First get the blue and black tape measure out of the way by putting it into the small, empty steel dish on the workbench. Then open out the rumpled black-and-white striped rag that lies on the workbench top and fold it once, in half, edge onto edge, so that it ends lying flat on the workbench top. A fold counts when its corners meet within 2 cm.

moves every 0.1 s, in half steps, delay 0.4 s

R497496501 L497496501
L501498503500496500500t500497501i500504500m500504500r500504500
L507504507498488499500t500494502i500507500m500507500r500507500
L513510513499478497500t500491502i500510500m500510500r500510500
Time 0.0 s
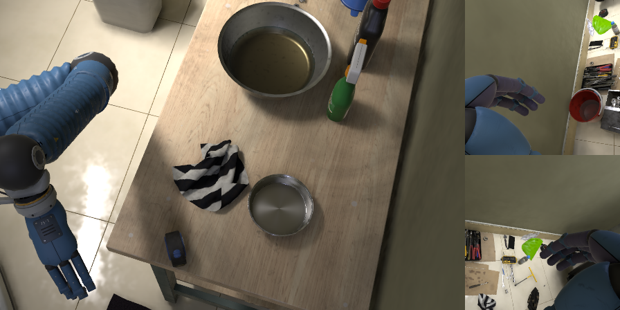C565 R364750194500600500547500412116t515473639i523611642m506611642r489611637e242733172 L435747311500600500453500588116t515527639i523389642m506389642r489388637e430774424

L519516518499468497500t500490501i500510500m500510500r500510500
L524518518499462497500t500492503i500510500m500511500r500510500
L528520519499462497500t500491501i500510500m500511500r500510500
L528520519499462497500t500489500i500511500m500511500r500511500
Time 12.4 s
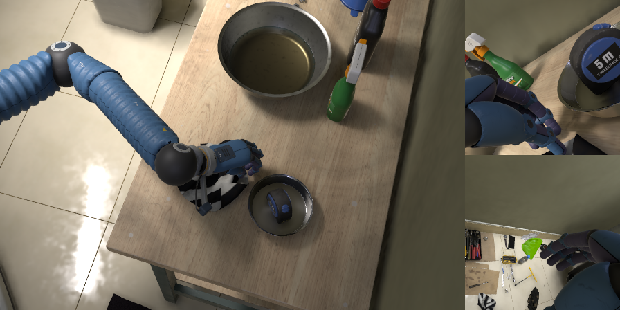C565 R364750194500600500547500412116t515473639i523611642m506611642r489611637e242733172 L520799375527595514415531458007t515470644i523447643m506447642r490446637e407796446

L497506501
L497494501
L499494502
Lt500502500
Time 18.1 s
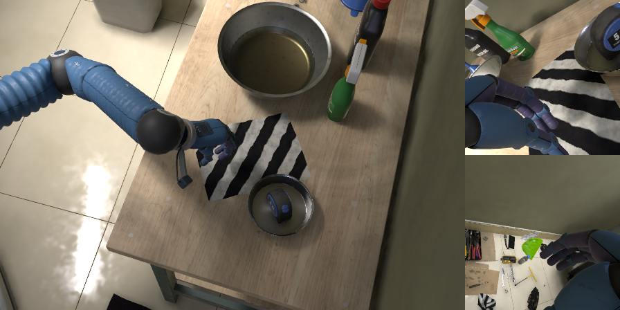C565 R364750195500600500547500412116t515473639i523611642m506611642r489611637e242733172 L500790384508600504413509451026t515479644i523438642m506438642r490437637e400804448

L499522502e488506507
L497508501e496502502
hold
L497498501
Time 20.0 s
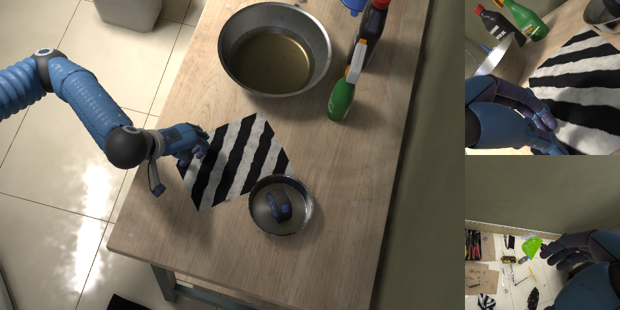C565 R364750194500600500547500412116t515473639i523611642m506611642r489611637e242733172 L485801382514599510420517442025t515478645i523438642m506438642r490437637e393812450

L474498471499496502500
L487496484
Lt500503499
hold
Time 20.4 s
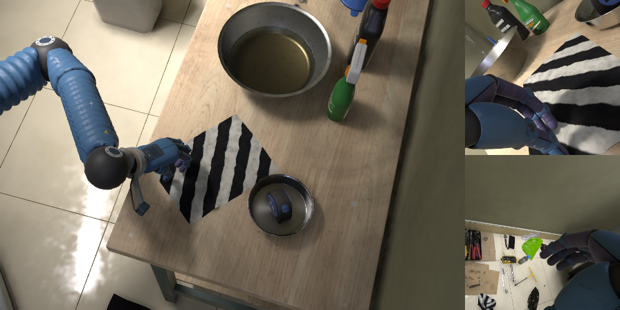C565 R365750195500600500547500412116t515473639i523611642m506611642r489611637e242733172 L477801374514598511424518438025t515479645i523438642m506438642r490437637e395798455

hold
L497496501e500464507
hold
hold
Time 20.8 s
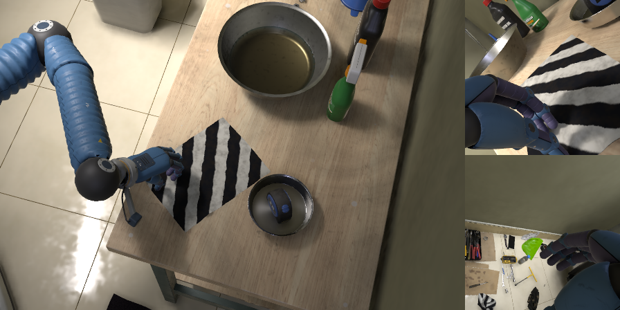C565 R364750194500600500547500412116t515473639i523611642m506611642r489611637e242733172 L473801370513599511425517437026t515479644i523438642m506438642r490437637e397788456

L504466483492498509500e524458490
L508442470484498516500e537430484
L505452474t500501500e528450487
L498480492495500504500
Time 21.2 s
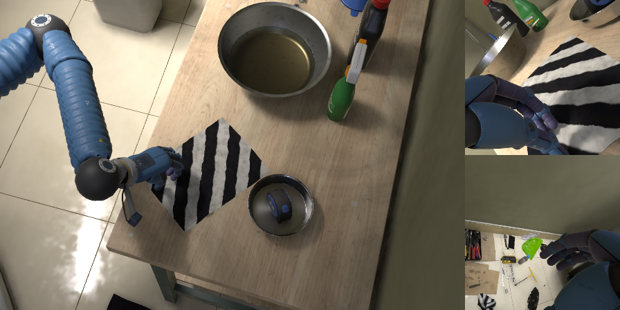C565 R364749194500600500547500412116t515473639i523611642m506611642r489611637e242733172 L473801370513599511425517437026t515479644i523438642m506438642r490437637e397784457

Lt499500500
Lt500499500
hold
hold
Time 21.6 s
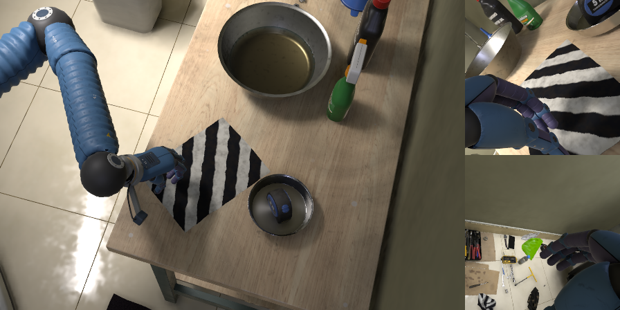C565 R365750194500600500547500412116t515473639i523611642m506611642r489611637e242733172 L474794365505600504424507435026t515479644i523438642m506438642r490437637e402775455

L514512490494504508500e512524486
Re506500502 L528528483489510517500e521550476
L524534485491508513500e515546481
L508540496e504538491
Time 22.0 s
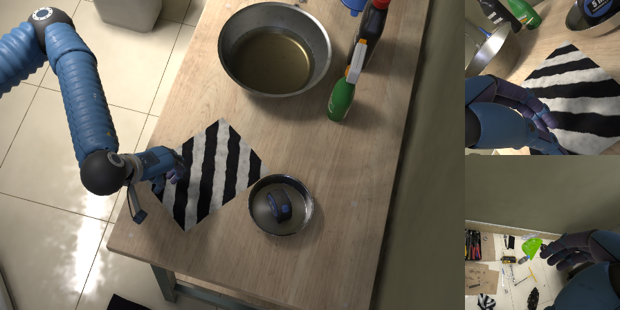C565 R364750195500600500547500412116t515473639i523611642m506611642r489611637e242733172 L474793365505600503424506435026t515479644i523438642m506438642r490437637e402775455

L499512497e498512499
hold
hold
L498496499
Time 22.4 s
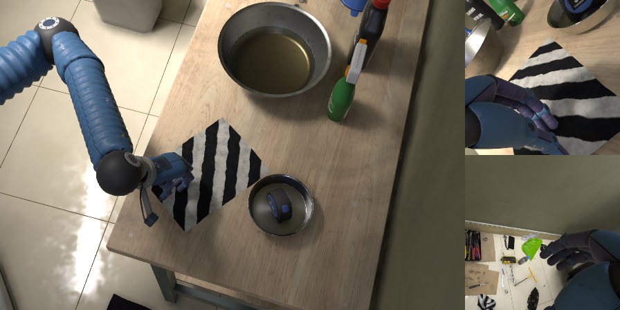C565 R365751195499600500547501412116t515473639i523611642m506611642r489612637e242733172 L478801362496600498421496438026t515479644i523438642m506438642r490437637e404784452

hold
hold
hold
hold
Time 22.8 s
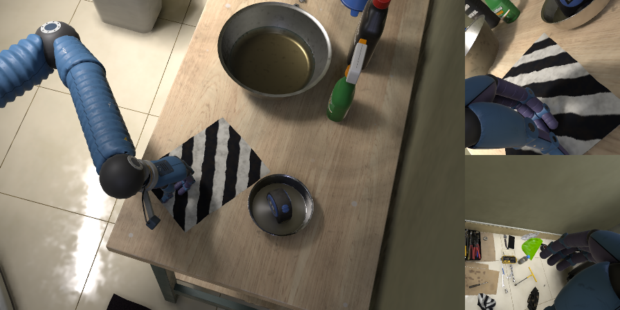C565 R364749194500600500547500412116t515473639i523611642m506611642r489612637e241733172 L478802362497600498421496438026t515479644i523438642m506438642r490437637e404784452

L497496501
hold
hold
hold
hold
